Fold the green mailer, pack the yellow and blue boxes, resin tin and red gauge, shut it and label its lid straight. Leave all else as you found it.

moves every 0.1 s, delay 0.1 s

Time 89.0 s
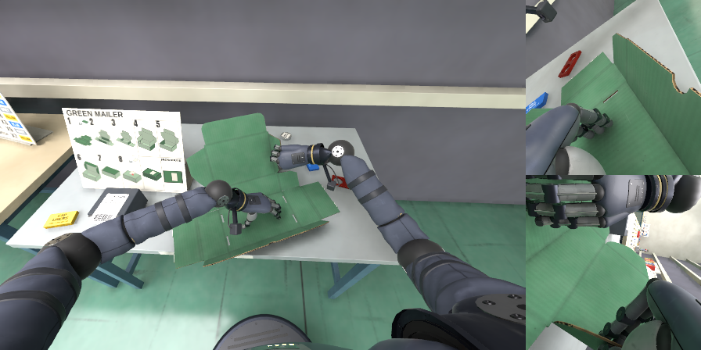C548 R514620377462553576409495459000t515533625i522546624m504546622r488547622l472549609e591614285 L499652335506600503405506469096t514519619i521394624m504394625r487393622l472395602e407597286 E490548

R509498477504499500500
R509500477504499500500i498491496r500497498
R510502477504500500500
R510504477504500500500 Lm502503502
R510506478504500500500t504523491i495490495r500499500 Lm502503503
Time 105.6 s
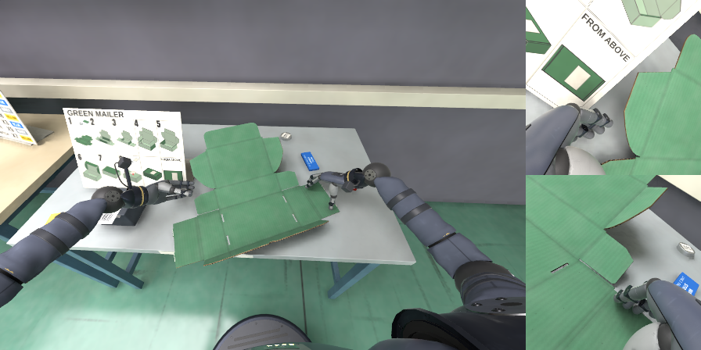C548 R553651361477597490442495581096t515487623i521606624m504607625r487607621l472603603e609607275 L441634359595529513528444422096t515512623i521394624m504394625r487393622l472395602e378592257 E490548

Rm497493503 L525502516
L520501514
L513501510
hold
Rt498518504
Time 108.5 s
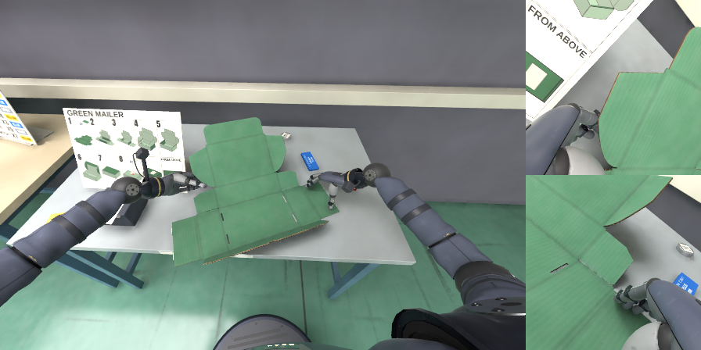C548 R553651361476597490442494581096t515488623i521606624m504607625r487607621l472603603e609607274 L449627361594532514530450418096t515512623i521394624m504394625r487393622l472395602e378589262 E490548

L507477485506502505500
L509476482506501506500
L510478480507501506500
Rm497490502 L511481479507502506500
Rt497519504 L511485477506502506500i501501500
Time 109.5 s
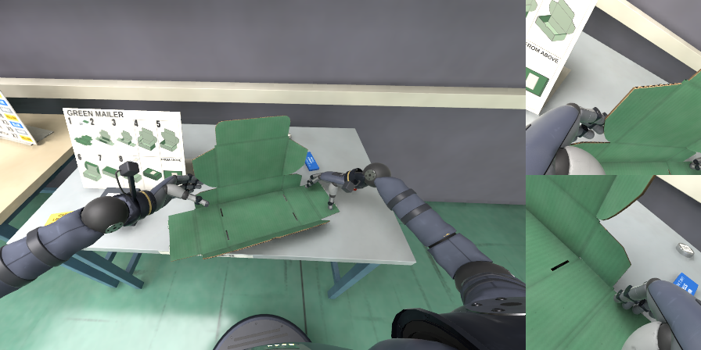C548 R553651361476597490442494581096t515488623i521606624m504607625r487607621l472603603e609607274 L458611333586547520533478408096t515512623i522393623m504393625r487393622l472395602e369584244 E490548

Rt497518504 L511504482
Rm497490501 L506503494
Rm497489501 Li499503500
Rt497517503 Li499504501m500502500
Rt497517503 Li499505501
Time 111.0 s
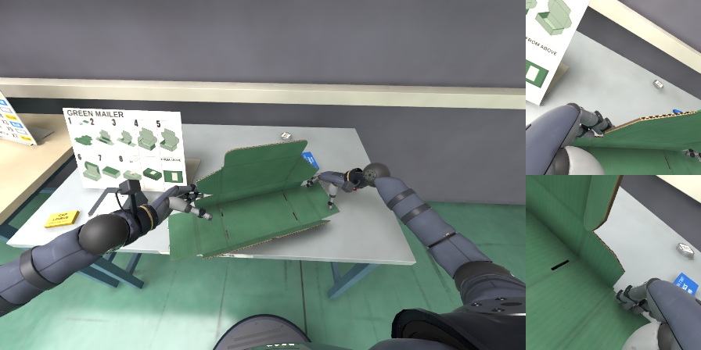C548 R553651361476597490442494581096t515488623i521606624m504606625r487607621l472603603e609607274 L461611328586547521533480408096t515512623i521404626m504394626r487393622l472395602e369585241 E490548

Li500503501
hold
hold
Rt498516503 Li500502500
Li500500499
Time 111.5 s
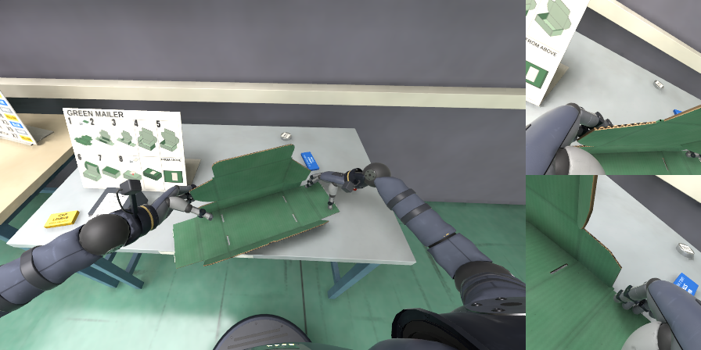C548 R553651361476597490442494581096t515488623i521606624m504606626r487607621l472603603e609607274 L461611328585548521533481408096t515512623i521405627m504394626r487393622l472395602e369586241 E490548

Rt498515503 L501502503
Li500502501
Rm497491502
Li499503501
Li499500499
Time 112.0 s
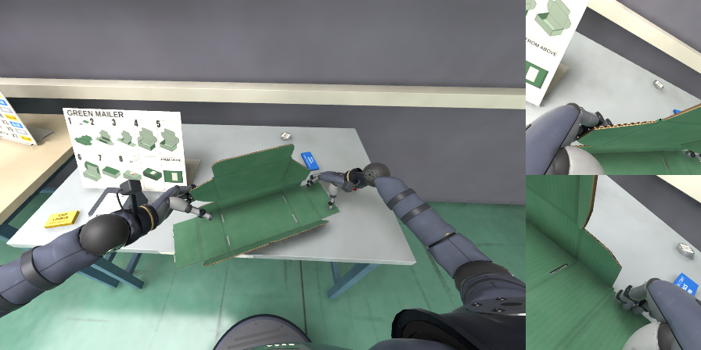C548 R553651361476597490442494581096t515488623i521606624m504606626r487607621l472603603e609607275 L461611328585548521533481408096t515512623i521405627m504394626r487393622l472395602e369586241 E490548

Li499498499
Rt498515503
Rt498514503m497491501 Li500498500
Rt498513503 Lr500501500
Li500497499
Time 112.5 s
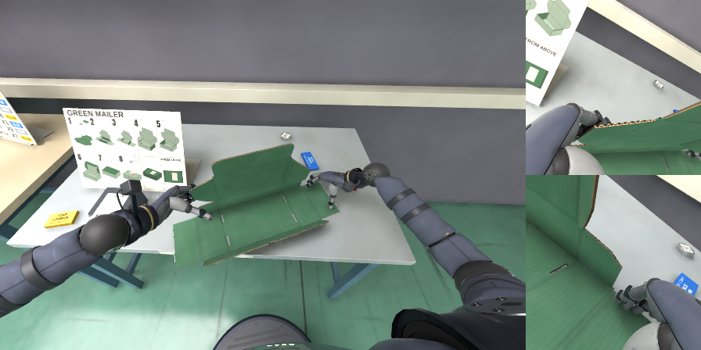C548 R553651361477597490442494581096t515487623i521606624m504606625r487607621l472603603e609607275 L461611328585548521533481408096t515512623i520401626m504394626r488392621l472395602e369586241 E490548

Rt498512503 Li500494498r500502500
Li501493498
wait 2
Rm498492502 Lr499502501
hold
Rm498493503 Lr499503501
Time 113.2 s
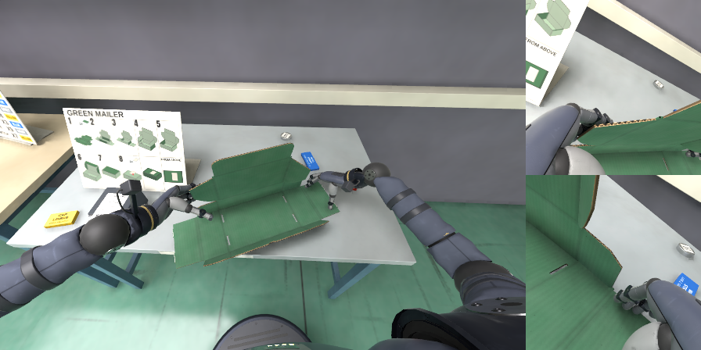C548 R553651361476597490442494581096t515487623i521606624m504606625r487607621l472603603e609607275 L461611328585548521533481408096t515512623i521394624m504394626r487392621l472395602e369586241 E490548

hold
hold
Rm497493502
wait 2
Lr500502501
Rt497512502
hold
Lr500503501
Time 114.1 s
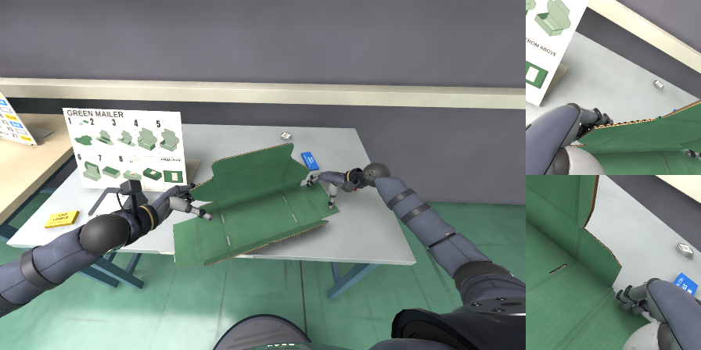C548 R553651361476597490442494581096t515487623i521606624m504606626r487607621l472603603e609607274 L461611328585548521533481408096t515512623i521394624m504394626r487393622l472395602e369586241 E490548

Rt497512503m497494501
hold
Rm496494501 Lr500502500
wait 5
Rm497495502
hold
hold
hold
hold
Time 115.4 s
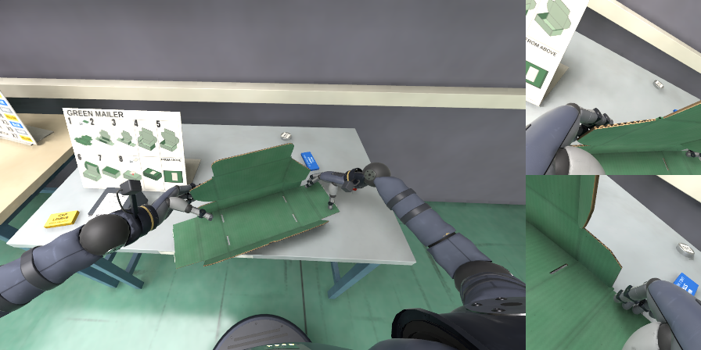C548 R553651361476597490442494581096t515488623i521606624m504606625r487607621l472603603e609607275 L461611328585548521533481408096t515512623i521394624m504394626r487393621l472395602e369586241 E490548

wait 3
Lr500501501
Rt498511503
Rm497495502
hold
hold
Rt498510502 Lr500502500
hold
Rm497496501
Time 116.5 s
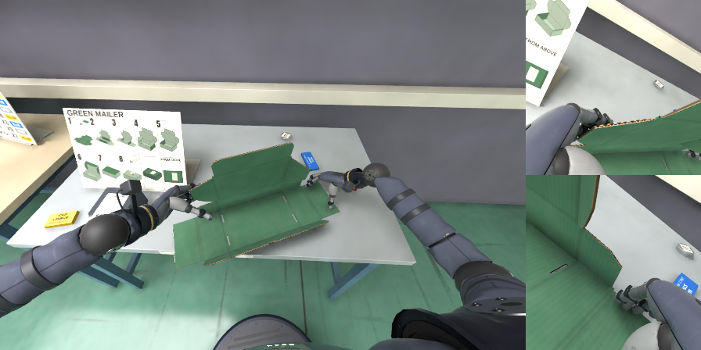C548 R553651361476597490442494581096t515488623i521606624m504606626r487607621l472603603e609607274 L461611328585548521533481408096t515512623i521394624m504394626r488393622l472395602e369586241 E490548

Lr500502500
hold
hold
Lr500502501
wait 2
Lr500503501
Rt498510503
Rt498510502
hold
Rt498509502
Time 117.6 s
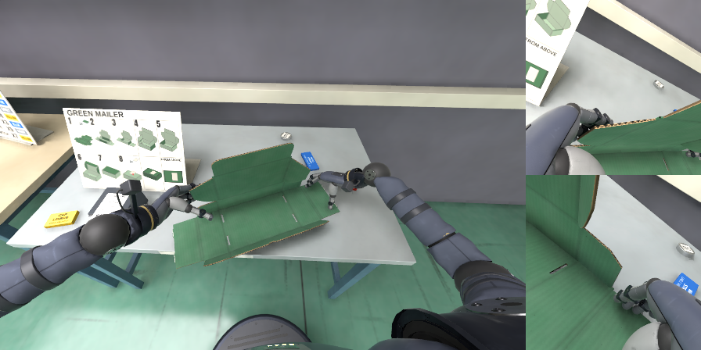C548 R553651361477597490442494581096t515487623i521606624m504606625r487607621l472603603e609607275 L461611328585548521533481408096t515512623i521394624m504394626r488393622l472395602e369586241 E490548

Rm496497502
Lr499502501
Rt498509502
hold
Rt498508502 Lr500502500
Rm497497501
hold
hold
Rt498507501m497498501
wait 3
Rt498506501
Rt498505501
hold
L502501502
L506505493500500501500
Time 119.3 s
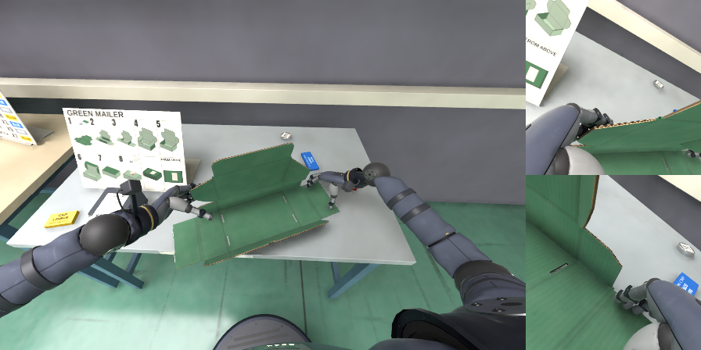C548 R553651361477597490442495581096t515488623i521606624m504606625r487607621l472603603e609607275 L461611328585548521533481408096t515512623i521394624m504394626r487393621l472395602e369586241 E490548

L511510482502500502500
L514514476502500502500r500502501
L514516477502500502500
Rm496497502 L513518480502501502500e505511486
L513520482502501502500e506512486
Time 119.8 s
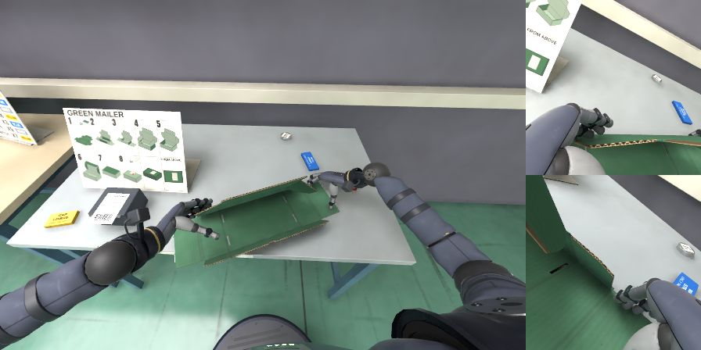C548 R553651361477597490442495581096t515487622i521606624m504606625r487607621l472603603e609607275 L467618315583550523534487407096t515512623i521394624m504394626r488393621l472395602e371592233 E490548

L512520484502500502500e507514485
L510521486502500502500
L508522488502501502500
Rm496498501 L506522489502501502500
L505521491501500501500r499504501
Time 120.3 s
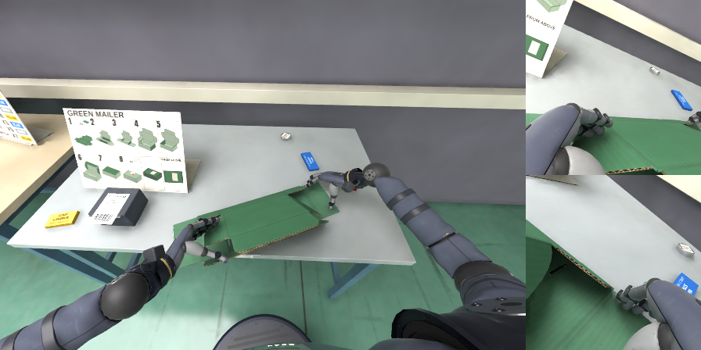C548 R553651361477597490442494581096t515487622i521606624m504606626r487607621l472603603e609607275 L471629307581552526534494406096t515512623i521394624m504394626r489391621l472395602e375599225 E490548

L505520493500500501500
L503514497r497506502
L502507500499500500500
Rt498505500 Lm498502500r498504501
hold
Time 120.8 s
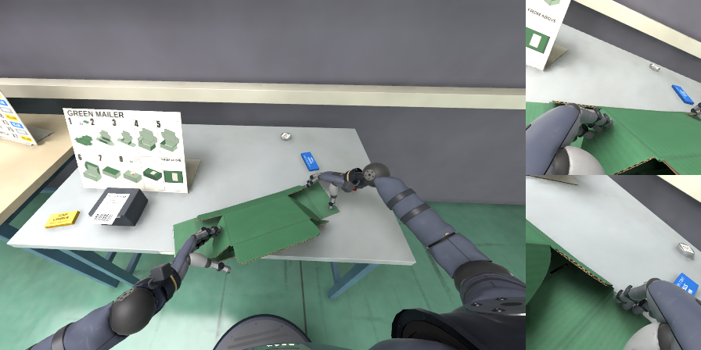C548 R553651361477597490442494581096t515487622i521606624m504606625r487607621l472603603e609607275 L472634304581553527534496406096t515512623i521394624m505392625r487394622l472395602e378601221 E490548

Rm497498501 L501503503m498503500
Rt497505501
Rt498505501 Lr499502501
Lm499503501
hold
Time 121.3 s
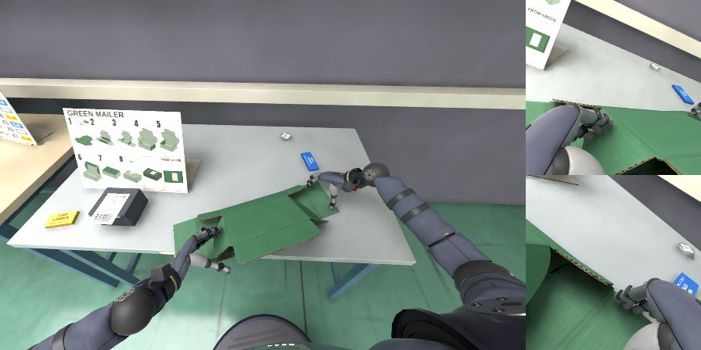C548 R553651361477597490442495581096t515487622i521606624m504607625r487607621l472603603e609607275 L472634304581553527534496406096t515512623i521394624m504393625r487395622l472395602e378601221 E490548

Lr500501500
Lm500503501
hold
Lr500499500
hold
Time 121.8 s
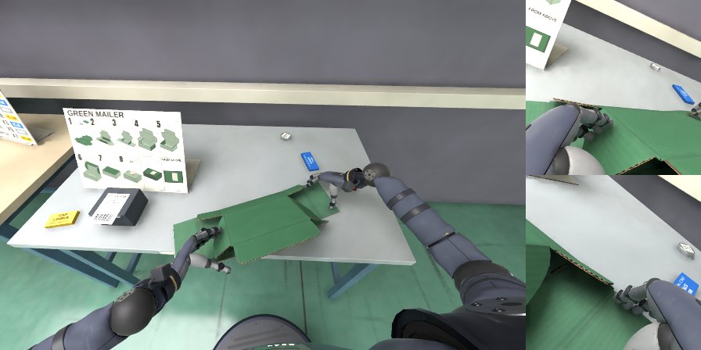C548 R553651361477597490442495581096t515487622i521606624m504607625r487607621l472603603e609607275 L472634304581553527534496406096t515512623i521394624m504393625r487395622l472395602e378601221 E490548

hold
Rm497497501
Lm499504501
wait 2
Lr500499500
Rm497497502
hold
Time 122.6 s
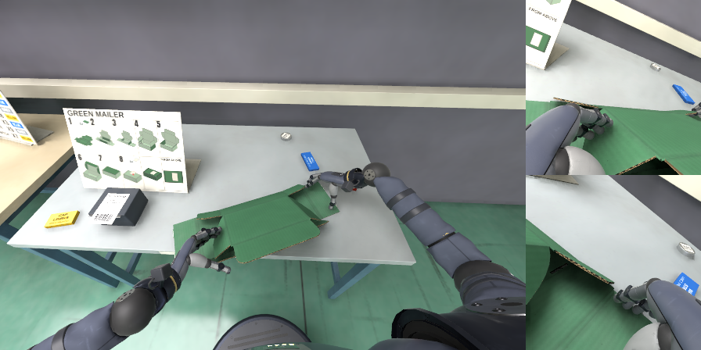C548 R553651361477597490442495581096t515487622i521606624m504607625r487607621l472603603e609607275 L472634304581553527534496406096t515512623i521394624m504393625r487393622l472395602e378601221 E490548

Rt499505501
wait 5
Rm497497501
hold
hold
Lm500503500
hold
hold
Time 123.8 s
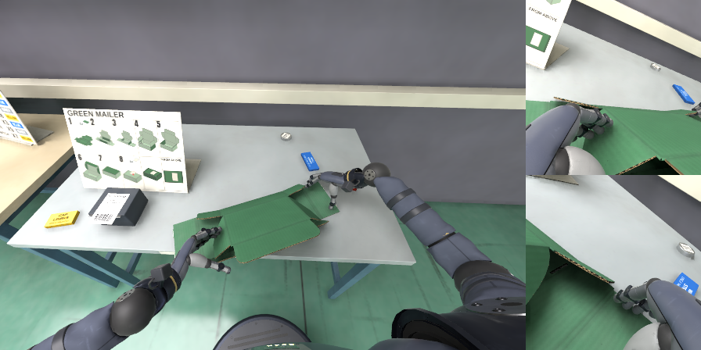C548 R553651361477597490442495581096t515487622i521606624m504606625r487607621l472603603e609607275 L472634304581553527534495406096t515512623i521394624m504394625r487393622l472395602e378601221 E490548

hold
hold
Lm499503501
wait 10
Lm499502501
hold
hold
hold
hold
hold
Rt498505501 L503503504502502506500
L503505505504503512500
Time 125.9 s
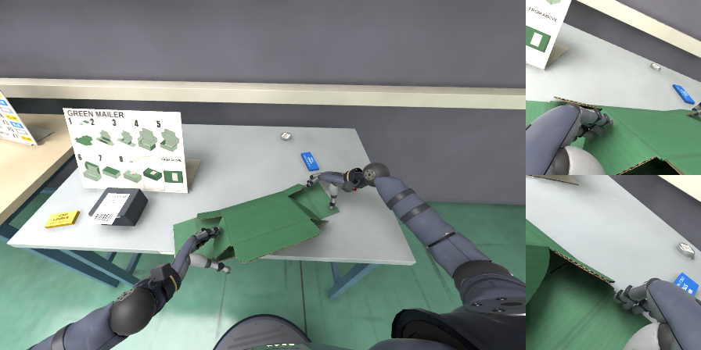C548 R553651361477597490442495581096t515487622i521606624m504607625r487607621l472603603e609607275 L471634304580554527534496406096t515512623i521394624m504394626r487393622l472395602e378602221 E490548

L504504505501503514500m499501500
L505502505497503514500
L505500504494503515500e500501529
L506499504492503515500m500500501
L506499504491503514500
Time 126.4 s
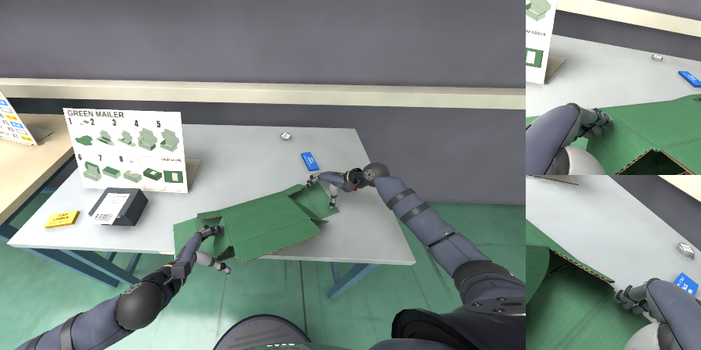C548 R553651361477597490442495581096t515487622i521606624m504606625r487607621l472603603e609607275 L472635305564573523529504405096t515512623i521394624m503394625r487393622l472395602e379603233 E490548

L506500503490503514500
L507502503490503514500m502501500
L508504502490503514500
L508506501490503514500m502502500
L509509500490503513500
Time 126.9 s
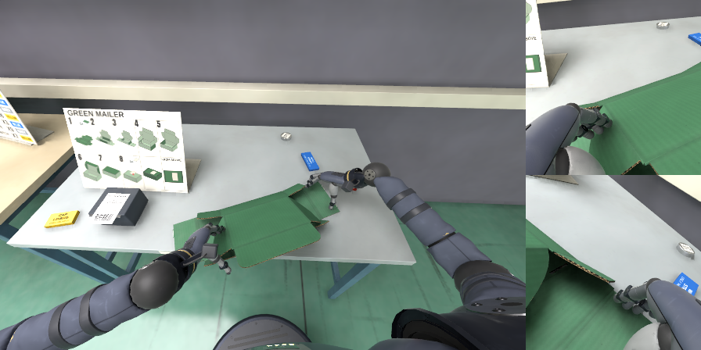C548 R553651361477597490442495581096t515487622i521606624m504606625r487607621l472603603e609607275 L473635304543590508527496404096t515512623i520393623m503392625r487393622l472395602e387608248 E490548

L509512498491503511500i502502500
L508515497492503509500i502503501m501504500e514505517
L507517497493502506500i503504501m501504501
L506516497495502503500i503506502m501505501
L505513498496502501500i503509503
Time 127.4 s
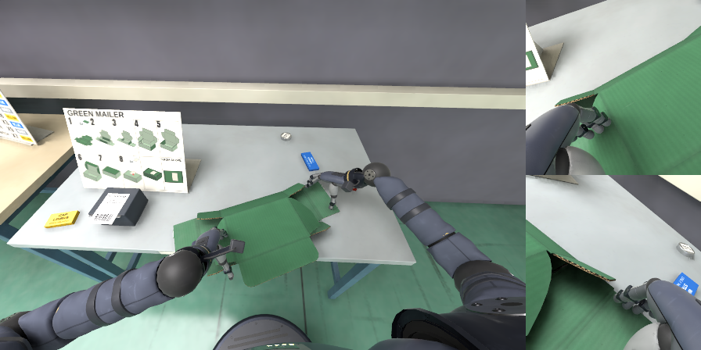C548 R553651361477597490442495581096t514487622i521606624m504607625r487607621l472603603e609607275 L475641302528596499527491404096t515512623i520390622m504392625r487393622l472395602e393612255 E490548

Li502513504
Li502516505m501505501
Li502518505m501505501
Li502518505m501503501
hold
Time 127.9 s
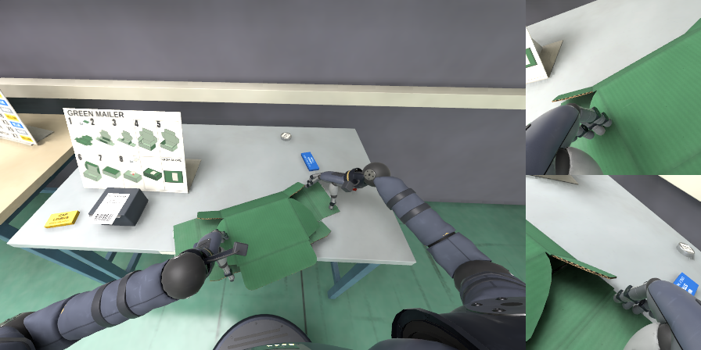C548 R553651361477597490442495581096t514487622i521606624m504607625r487607621l472603603e609607275 L475642302527596499527491404096t515512623i520395624m504396625r487393622l472395602e394612255 E490548

Lm500500501
Rm497496502 Lm500499500
hold
Lm500499500
Rm498496501 Lm500498500
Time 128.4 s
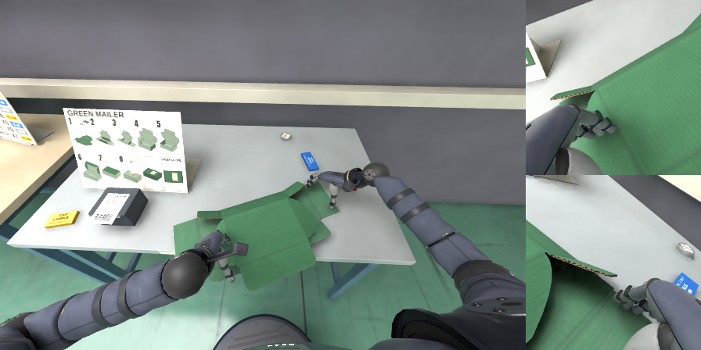C548 R553651361477597490442495581096t514487622i521606624m504607625r487607621l472603603e609607275 L475642302527596498526490404096t515512623i522403626m504396626r487393622l472395602e394612255 E490548

hold
Lm500497500
hold
Li500507501m500496499
hold
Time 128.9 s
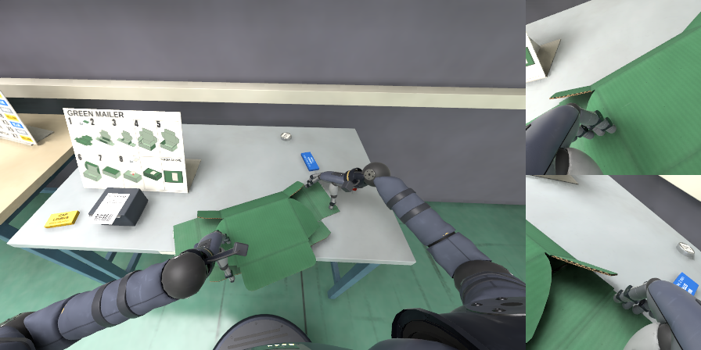C548 R553651361477597490442495581096t514487622i521606624m504607625r487607621l472603603e609607275 L475642301527596498526490404096t515512623i522404627m504396626r487393622l472395602e394612255 E490548

Lm500496499
Li500506502
Lm500497500
Li500504500
Li500501499
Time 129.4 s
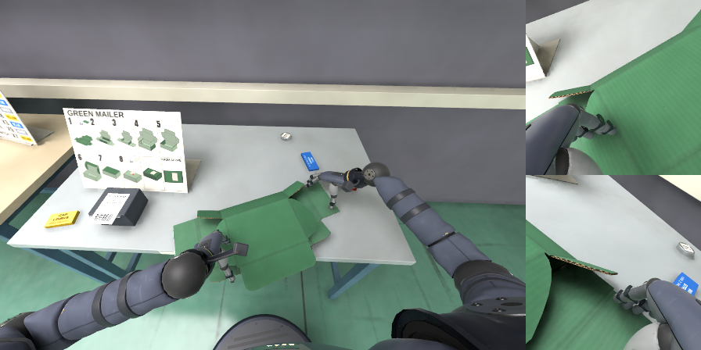C548 R553651361477597490442495581096t514487622i521606624m504607625r487607621l472603603e609607275 L475642301527596497526490404096t515512623i521408628m504393625r487393622l472395602e394612255 E490548

Li500496498
Li500487497m501499501
Rm497495502 Li500485496
Li500488496
hold
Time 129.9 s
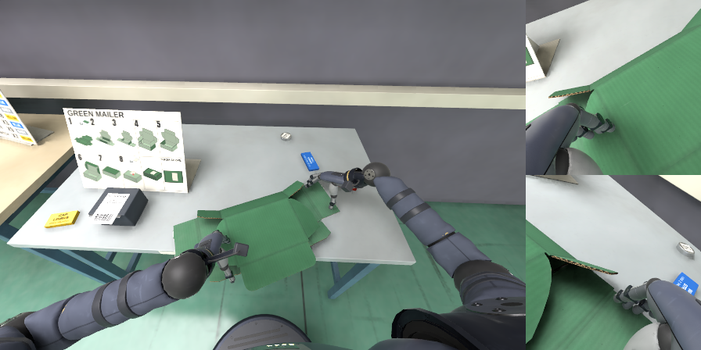C548 R553651361477597490442495581096t514487622i521606624m504607625r487607621l472603603e609607275 L475642301527596497526490404096t515512623i521399626m504393625r487393622l472395602e394612255 E490548

hold
Lm501500501
hold
hold
L502505502
hold
hold
Lm501501500
hold
hold
Lm501501501
Lm501502501
Rt500505501m497495501
hold
Lm501502501
Lm501502502
Lm501503502
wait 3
Rm497494502
hold
hold
Lm501503501
hold
hold
L500500504499501496500
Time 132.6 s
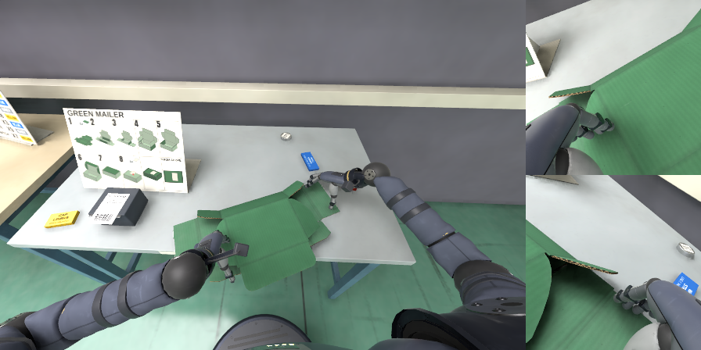C548 R553651361477597490442495581096t514487622i521606624m504607625r487607621l472603603e609607275 L475642301527596497526490404096t515512623i521399626m504393625r487393622l472395602e394612255 E490548

L499495506502500492500
L497490508505499488500
L495487509508499486500
L493487509509498485500
L493488508510498484500m500498499
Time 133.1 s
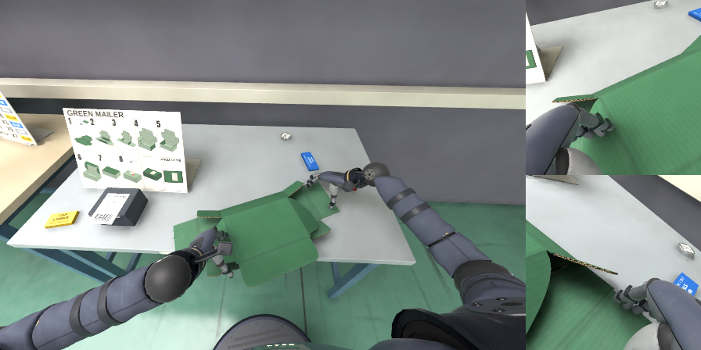C548 R553651361477597490442495581096t514487622i521606624m504606625r487607621l472603603e609607275 L474637304544590507526495404096t515512623i521399626m505397626r487393622l472395602e385607245 E490548

L493489509510498484500
L494488510508498484500m499498499e483484477
L494487511506497484500m499498499e485484482
L493487512505497483500
L493488511501497483500
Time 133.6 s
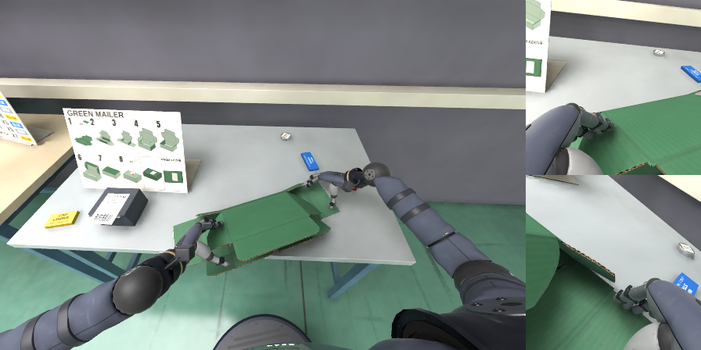C548 R553651361477597490442495581096t515487622i521606624m504606625r487607621l472603603e609607275 L471629308568570522530501405096t515512623i521399626m504394625r487393622l472395602e376599233 E490548

L494488511497497483500
L494487514495497485500
L492485518494498488500
L489482525495498492500
Rm497494501 L487481531496499495500
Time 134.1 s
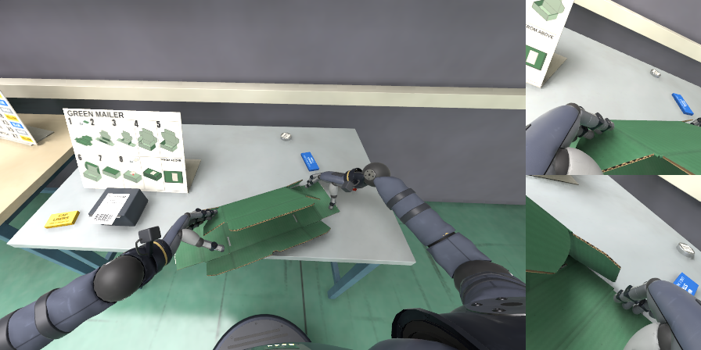C548 R553651361477597490442495581096t515487622i521606624m504606625r487607621l472603603e609607275 L467620315583551523533487407096t515512623i521399626m504393625r487393622l472395602e372593234 E490548

L486483535496500497500
L485487537495500497500
L484492538495500497500
L485496538495499497500e499489521
L489500532496499497500e500492518
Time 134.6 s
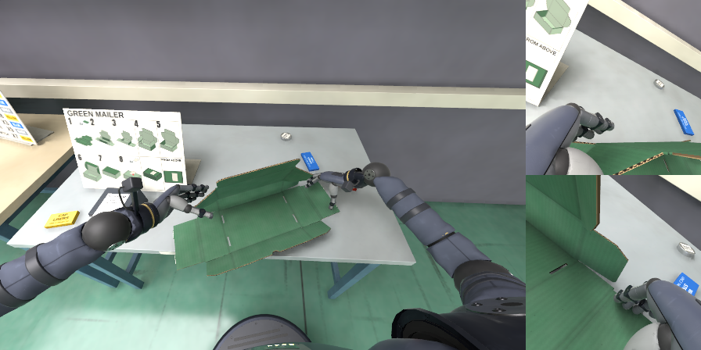C548 R553651361477597490442495581096t515487622i521606624m504606625r487607621l472603603e609607275 L459612333586547519533477408096t515512623i521398626m504393625r487393622l472395602e370585245 E490548

L493502524497499497500
L496502514m500500501
Rm497494502 Lt498498501
hold
Lt497497501
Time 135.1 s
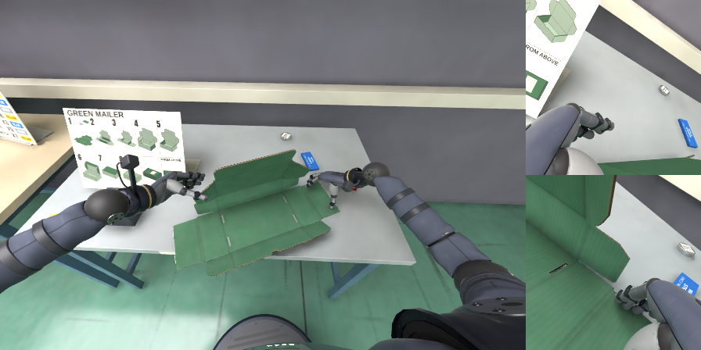C548 R553651361477597490442495581096t515487622i521606624m504606625r487607621l472603603e609607275 L456611341588544518533473409096t517515622i521398625m504393626r487393622l472395602e370584249 E490548

Lt497496501
hold
Lt497496501
hold
hold
Rm497494502 Lt497496501
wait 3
Lt497497500
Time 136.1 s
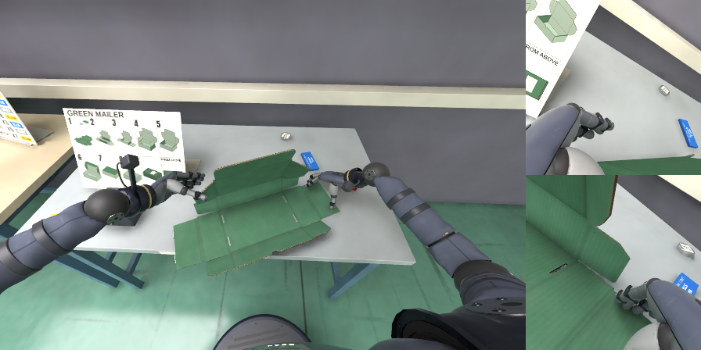C548 R553651361477597490442495581096t515487622i521606624m504606625r487607621l472603603e609607275 L456611341588544518533473410096t516512623i521398625m504393626r487393622l472395602e370584249 E490548

hold
Lt497497500
Lt497497500
Rm497495502
Lt498498500
hold
Lt499498501
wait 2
Lt498498500
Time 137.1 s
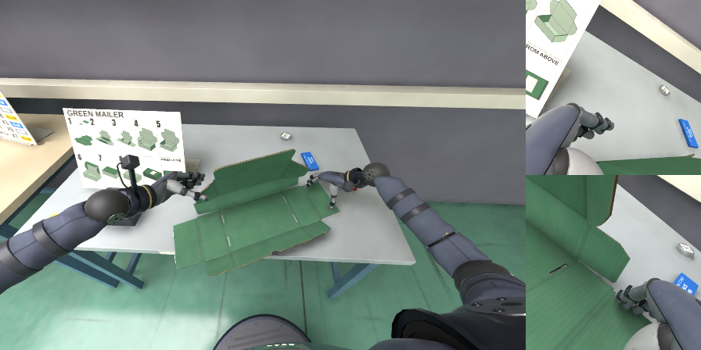C548 R553651361477597490442494581096t515487622i521606624m504606626r487607621l472603603e609607275 L456611341588544518533473410096t515510623i521398625m504393626r487393622l472395602e370584249 E490548

hold
hold
hold
Lt499499500
Rm497495501
Rt500505501
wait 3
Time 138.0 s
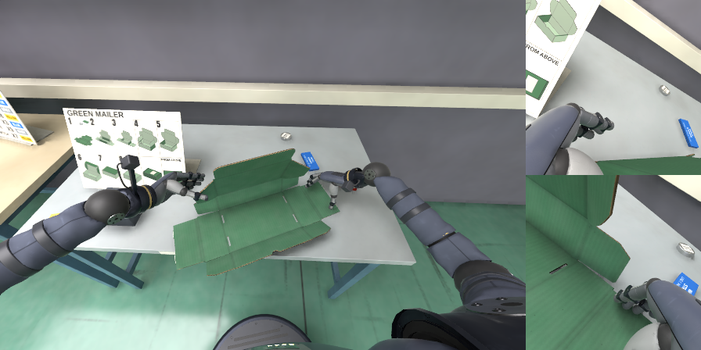C548 R553651361477597490442495581096t515487622i521606624m504606625r487607621l472603603e609607275 L456611341588545519533473410096t514508623i521398625m504393626r487393622l472395602e370584249 E490548

Lt500503500
Lt501504500
hold
hold
Lt500501500
hold
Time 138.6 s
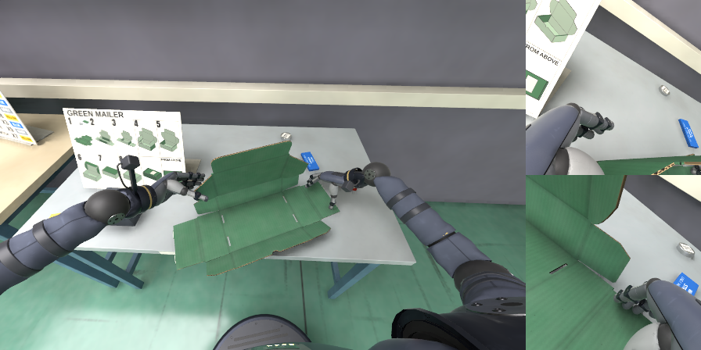C548 R553651361477597490442495581096t515487622i521606624m504606625r487607621l472603603e609607275 L456611341588544519533473409096t515513623i521398625m504393626r487393622l472395602e370584249 E490548

hold
hold
hold
hold
hold
hold
Rm497495502
hold
hold
hold
hold
hold
hold
hold
hold
hold
hold
hold
Rm497495501
hold
hold
hold
hold
hold
hold
Rm497495502
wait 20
L494502499500500501500
L486502495500501502500
L482505492502501506500
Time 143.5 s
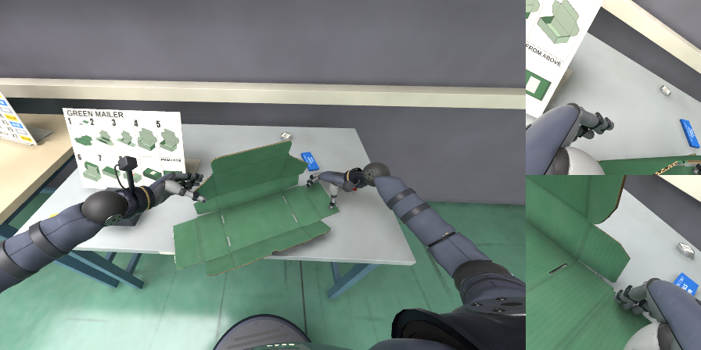C548 R553651361477597490442495581096t515487622i521606624m504606625r487607621l472603603e609607275 L453612339587546518533474409096t515513623i521398625m504393626r487393622l472395602e368582246 E490548

L481508491504501511500
L483513492505502513500
L485517494505502514500
L489526498504501513500
L494535502502501512500
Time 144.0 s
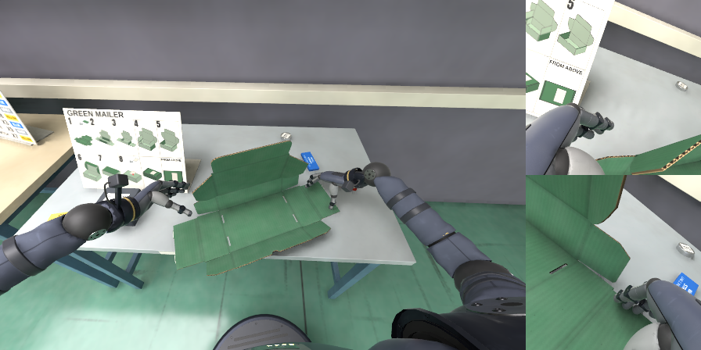C548 R553651361477597490442495581096t515487622i521606624m504606625r487607621l472603603e609607275 L443620335575562521535490407096t515513623i521398625m504393626r487393622l472395602e366579239 E490548

L499541505501501511500
Rm496495501 L503543505501500511500
L511543505501500510500
L518539505500500509500e517528511
L520528504500500506500
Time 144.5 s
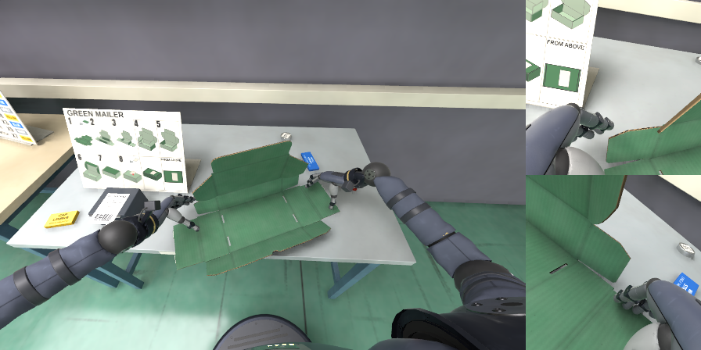C548 R553651361477597490442495581096t515487622i521606624m504607625r487607621l472603603e609607275 L446642336562575522534499406096t515513623i521398625m504393626r487393622l472395602e373592242 E490548

L517516502500500503500
L510508501i500496499
Rm497495502
Li501496499
hold
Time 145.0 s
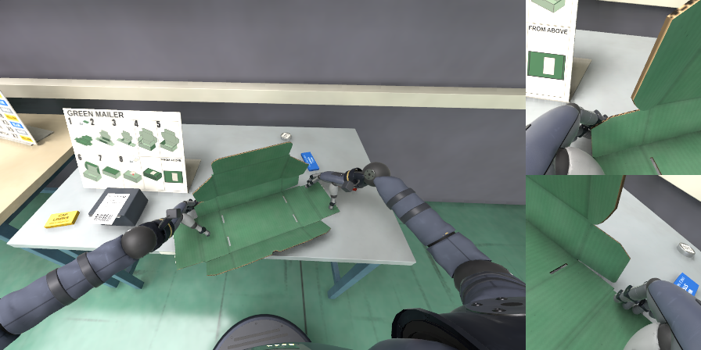C548 R553651361477597490442495581096t515487622i521606624m504606625r487607621l472603603e609607275 L450647336560577522535500406096t515512623i521393624m504393626r487393622l472395602e376597244 E490548

Li500501500
hold
hold
L501501502i500497499
Li500495498
